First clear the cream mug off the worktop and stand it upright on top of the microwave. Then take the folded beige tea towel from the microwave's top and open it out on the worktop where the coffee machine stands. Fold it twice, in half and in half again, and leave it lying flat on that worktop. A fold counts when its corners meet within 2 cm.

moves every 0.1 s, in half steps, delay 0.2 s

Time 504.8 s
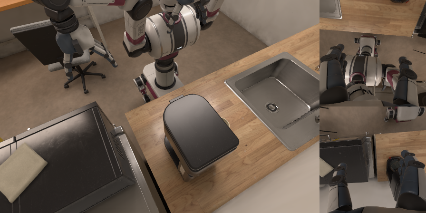C559 R441598347500600500588500547126t500425645i523574647m500574647r477574647e477577407 L525597403500600500412500453126t500576645i523426647m500426647r477426647e570579456

hold
R501502499 L501502499
Re503494503 Le504494502
R501502499e503486506 L501502499e505486506
R500502500e503478511 L500502500e507478510
Re503474511 Le508474512
Re504470513 Le510470513
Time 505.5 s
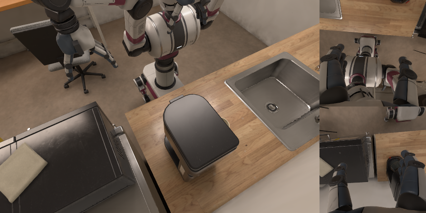C559 R442598347500600500588500547126t500425645i523574647m500574647r477574647e478575408 L525598403500600500412500453126t500576645i523426647m500426647r477426647e570577456

Re504468513 L501502499e510468513
R500500500e504466513 Le507466513
Re504466513 L500500500e507466513
Re503468511 L500500500e505468511
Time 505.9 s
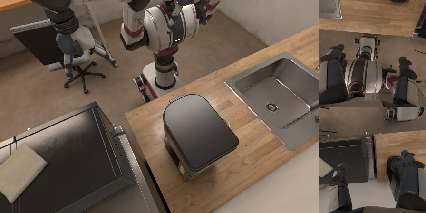C559 R441598347500600500588500547126t500425645i523574647m500574647r477574647e478569411 L525598403500600500412500453126t500576645i523426647m500426647r477426647e572571459

R500500500e503472509 L500500500e505472509
Re503478509 L500498500e504478507
R500498500e501482507 Le503482506
R500498500e501490504
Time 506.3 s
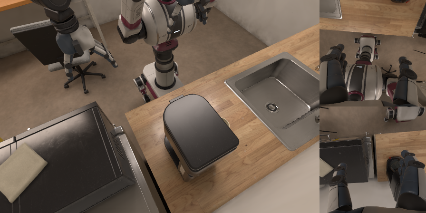C559 R441598347500600500588500547126t500425645i523574647m500574647r477574647e479563413 L525598403500600500412500453126t500576645i523426647m500426647r477426647e573564461

hold
hold
hold
hold
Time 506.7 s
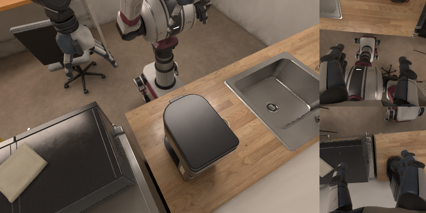C559 R441598347500600500588500547126t500425645i523574647m500574647r477574647e479560414 L525598403500600500412500453126t500576645i523426647m500426647r477426647e574562462

hold
hold
R501504499503502500500
R504512499506504500500e493498498
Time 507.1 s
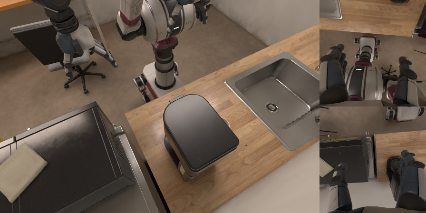C559 R441598347500600500588500547126t500425645i523574647m500574647r477574647e479560414 L525598403500600500412500453126t500576645i523426647m500426647r477426647e574562462

R507520499511508500500e486496497
R510528499514512500500e480496494
R517536498518516502500e476498492
R523540498521518505500e471498489
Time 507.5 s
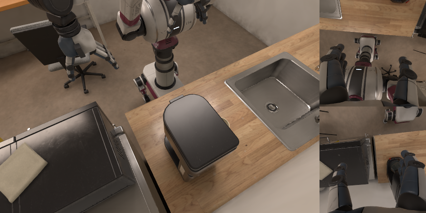C559 R442599347500600503589499545126t500425645i523574647m500574647r477574647e477560413 L525598403500600500412500453126t500576645i523426647m500426647r477426647e574562462

R527540496521520508500e468496489
R531538498519520512500e462496489
R537534498517518515500e459496489
R543526496511518517500e459498489
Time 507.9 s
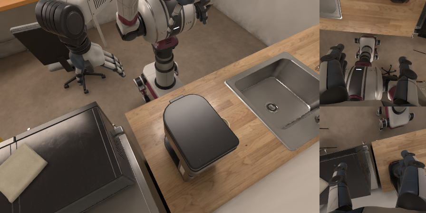C559 R447608347498598519595496531126t500425645i523574647m500574647r477574647e472559411 L525598403500600500412500453126t500576645i523426647m500426647r477426647e574562462

R547516491504518516500e456498492
R550506489497516514500e454498492
R553500486488512508500e451498494
R557490485483510500500e448498497
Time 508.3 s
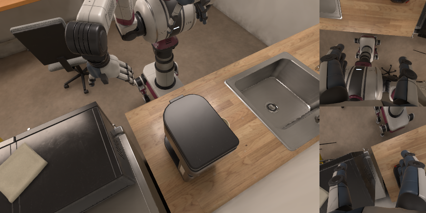C559 R455614346489595529598506518126t500425645i523574647m500574647r477574647e463559409 L525598403500600500412500453126t500576645i523426647m500426647r477426647e574562462

R560482485479510495500e448500497
R556472486479512492500e449500499
R550468489479512490500e455502499
R543464493479510490500e460500502
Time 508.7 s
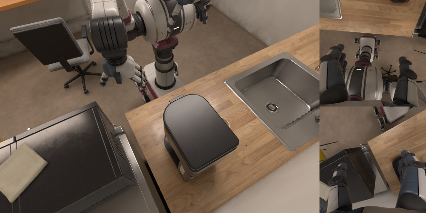C559 R468612342488597519599510509126t500425645i523574647m500574647r477574647e453559408 L525598403500600500412500453126t500576645i523426647m500426647r477426647e574562462

R534464495482508490500e466502502
R527470496486508488500e473502501
R520478498490506493500e480502499
R510486499493504496500
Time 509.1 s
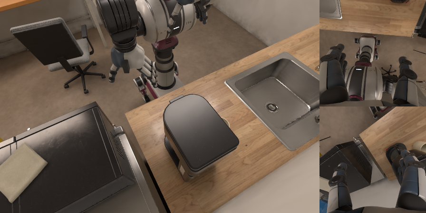C559 R476606340495600506600505501126t500425645i523574647m500574647r477574647e445559408 L525598403500600500412500453126t500576645i523426647m500426647r477426647e574562462

hold
R501500501
hold
hold
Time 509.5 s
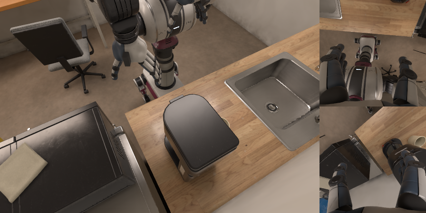C559 R480602340500600499600500497126t500425645i523574647m500574647r477574647e442559408 L525598403500600500412500453126t500576645i523426647m500426647r477426647e574562462

R538508522494500500500t500504500i500496500m500496500r500496500 L527512508500484500500
R575516545487500501500t500510500i500495500m500495500r500495500 L555526517500468500500e557502523
R596518558484500501500t500504500 L570532525500462500500e572508523
R596520555484500501500t500503500i500496500m500496500r500496500e513486526 L570532522500462500500e566508526
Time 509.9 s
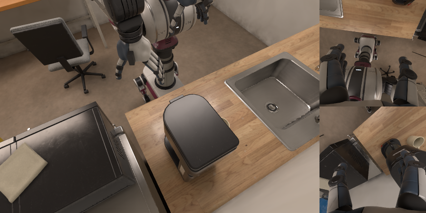C559 R485603342500600497600500497126t500427645i523571647m500571647r477571647e443558410 L528599404500600500416500446126t500576645i523426647m500426647r477426647e576562463

R589522551484500498500t500502500i500496500m500496500r500496500e507494510 L563530517500462500500
R586522550484500498500i500496500m500496500r500496500e517494512 L560532517500462500500
R592520553484498498500e533490518 L566530520500462500500
R596524552483498500500t500503501e543492520 L569530523500462500500e551512531
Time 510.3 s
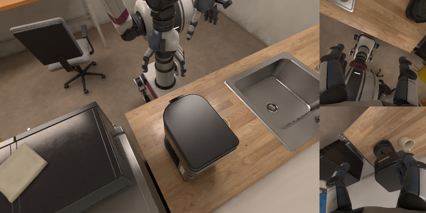C559 R505608354499599485600500496116t500432646i523566647m500566647r477566647e447554416 L543606408500600500435500424126t500576645i523426647m500426647r477426647e590563469

R594532544483500500500t500501499e545498504 L565532519501462499500e556522524
R591542532483500500500t500503500i500498500m500498500r500498500e546508484 L565532516501464499500
R589550521483500500500t500509502i500494501m500494501r500494501e549516473 L566532517501464499500
R587558514483498500500t500501500i500499500m500499500r500499500e561516483 L564532522500462500500
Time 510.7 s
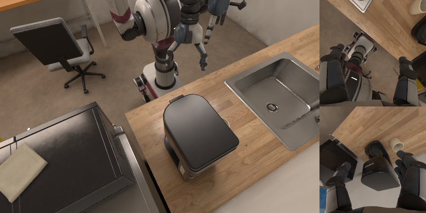C559 R525614364498596472600501496112t500435646i523564647m500564647r477564647e456553420 L557613413500600500459500409126t500576645i523426647m500426647r477426647e601565476

R581566501484498498500t500498499i500502499m500502499r500502499e572516495 L565530519500462500500
R574574488484500498500e578520498 L565530519501462499500
R566580474486500500500 L565532519501462499500
R558582465487498498500i500501500m500501500r500501500 L566532520500462500500
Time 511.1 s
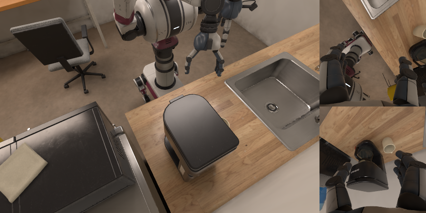C559 R541625366498592462600501497106t500438646i523562647m500562647r477562647e470556416 L569619416500600500482499402126t500576645i523426647m500426647r477426647e610568485

R551582458487498498500 L566530520500462500500
R545584455487500498500 L565530519501462499500
R544584450487500498500 L565532519501464499500
R542584449489500500500 L565532519500464500500
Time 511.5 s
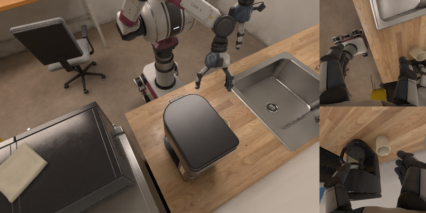C559 R556644358498588452600500497112t500435645i523564646m500564646r477564646e486563414 L585627421499600500514500401126t500576645i523426647m500426647r477426647e617572493

R544584450487498501500 L566532520499462499500
R541578453486498500500e554564476 L560528517500464497500
R523548470e530544477 L538518511501478499500
R506518486
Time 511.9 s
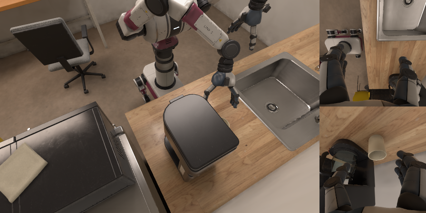C559 R564661349498584447600501497112t500435645i523564647m500564647r477564647e501575410 L598633425499600499538500408126t500576645i523426647m500426647r477426647e623576501

hold
hold
hold
hold
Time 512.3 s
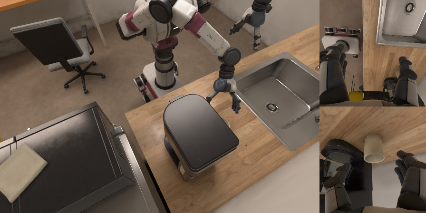C559 R567667345498582443600500497112t500435645i523564647m500564647r477564647e505581407 L602635426500600500547500412126t500576645i523426647m500426647r477426647e624577503

hold
hold
hold
R499498499
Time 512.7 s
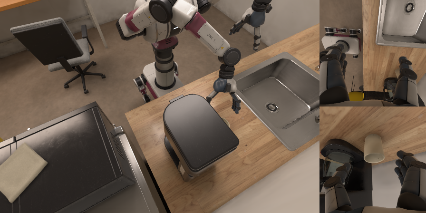C559 R567667345499582443600500497112t500435645i523564647m500564647r477564647e505581407 L602635426500600500547500412126t500576645i523426647m500426647r477426647e624577503

hold
hold
hold
hold
R505534482
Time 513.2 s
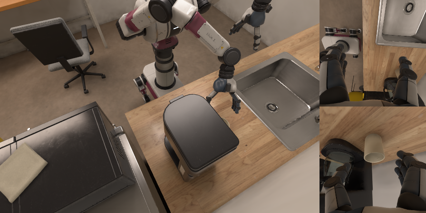C559 R567666345499582443600500497112t500435645i523564647m500564647r477564647e504581407 L602635426500600500547500412126t500576645i523426647m500426647r477426647e624577503

R508564462e515556458
R507572455e510564449
R501562455
R498554460
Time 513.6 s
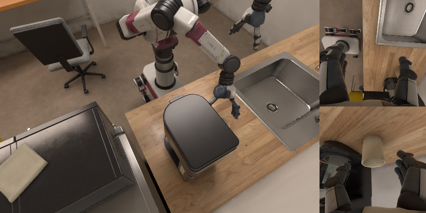C559 R568675339498582443600500497112t500435645i523564647m500564647r477564647e506586403 L603636426500600500547500412126t500576645i523426647m500426647r477426647e624577503

R498550466
R499534479
hold
R500498500
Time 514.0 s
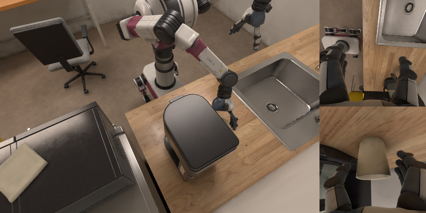C559 R568686332498582443600500497112t500435645i523564647m500564647r477564647e508598397 L602635426500600500547500412126t500576645i523426647m500426647r477426647e624577503

Rt500505500i500496500m500496500r500496500
Ri500495500m500495500r500495500
Ri500495500m500495500r500495500
Ri500495500m500495500r500495500
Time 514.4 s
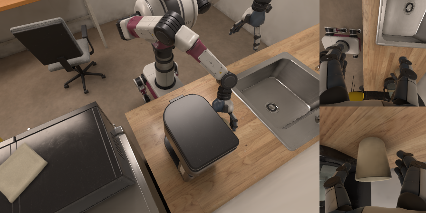C559 R568687331498582443600500497110t500436645i523564647m500564647r477564647e508599396 L602635426500600500547500412126t500576645i523426647m500426647r477426647e624577503

Rt500502500i500495500m500495500r500495500
Ri500495500m500495500r500495500
Rt500503500i500495500m500495500r500495500
Rt500503500i500495500m500495500r500495500
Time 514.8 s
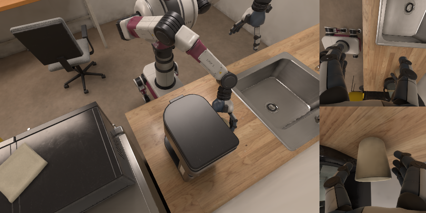C559 R568687331498582443600500497100t500440645i523557646m500557646r477557646e508599396 L602635426500600500547500412126t500576645i523426647m500426647r477426647e624577503

Rt500504500i500495500m500495500r500495500
Rt500504500i500494500m500494500r500494500
Rt500504500i500494500m500494500r500494500
Rt500504500i500495500m500495500r500495500
Rt500504500i500495500m500495500r500495500
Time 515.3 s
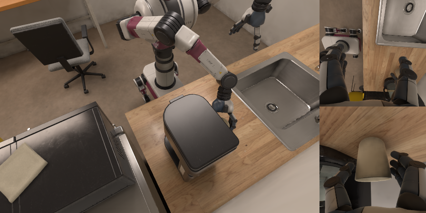C559 R568687331498582443600500497087t500444645i523549646m500549646r477549646e508599396 L602635426500600500547500412126t500576645i523426647m500426647r477426647e624577503

Rt500505500i500495500m500495500r500495500
Rt500505500i500495500m500495500r500495500
Rt500505500i500495500m500499500r500495500
Rt500505500i500495500m500501500r500495500
